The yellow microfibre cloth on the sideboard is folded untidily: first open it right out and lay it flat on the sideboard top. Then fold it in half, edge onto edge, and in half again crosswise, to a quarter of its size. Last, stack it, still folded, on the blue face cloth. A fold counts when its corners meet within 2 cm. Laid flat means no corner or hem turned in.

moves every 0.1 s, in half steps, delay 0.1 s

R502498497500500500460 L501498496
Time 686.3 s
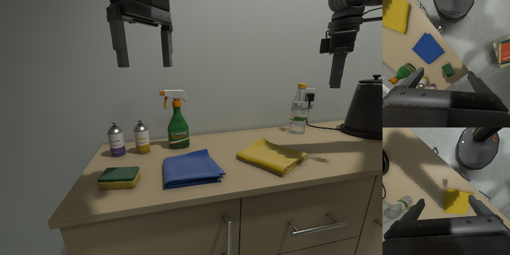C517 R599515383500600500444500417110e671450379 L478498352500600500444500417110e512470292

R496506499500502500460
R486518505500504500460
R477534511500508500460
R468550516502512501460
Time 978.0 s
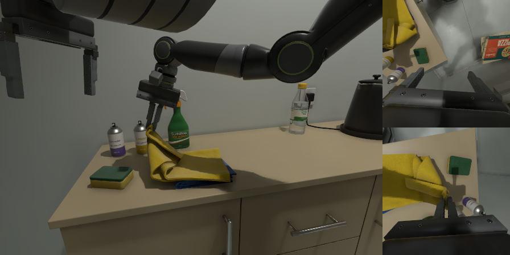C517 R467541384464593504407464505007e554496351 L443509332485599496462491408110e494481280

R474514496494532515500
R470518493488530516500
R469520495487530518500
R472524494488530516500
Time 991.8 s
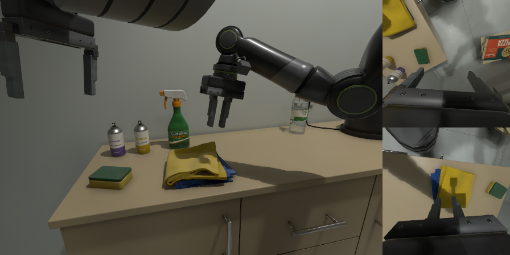C517 R516539377481598492409480463030e585515350 L443509332485599496462491408110e494481280

R497510515501468498500
R498512516504464498500
R497512518504464498500
R497510518502464497500
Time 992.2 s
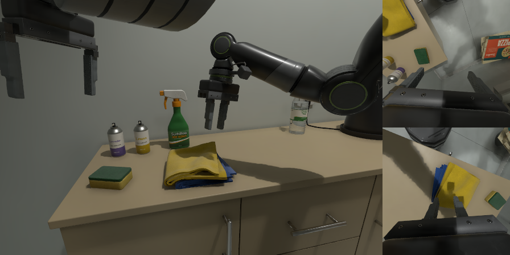C517 R515542381485598489422482440036e583513354 L443509332485599496462491408110e494481280

R498512516502464497500
R498514516503464500500
R498514516503464500500
R498514516502464497500
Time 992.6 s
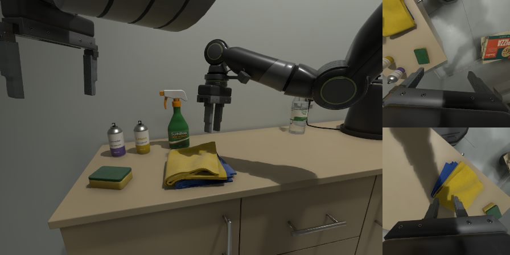C517 R514546386490599488441484421036e581510357 L443509332485599496462491408110e494481280

R498514513502464497500
R498514513503464500500
R498516513503464500500
R499518512500464500500
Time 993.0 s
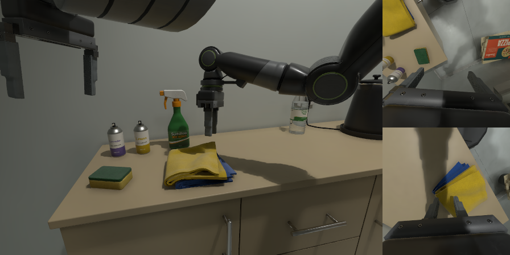C517 R513549389495599487466486407036e578508359 L443509332485599496462491408110e494481280

R500520510500464500500
R500518510502464501500
R499516509502468501500
R499514504500476500500
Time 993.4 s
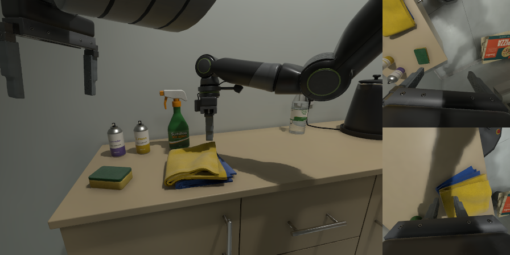C517 R513554392499599486492486401036e576506360 L443509332485599496462491408110e494481280

R500510503500482500500
hold
hold
hold
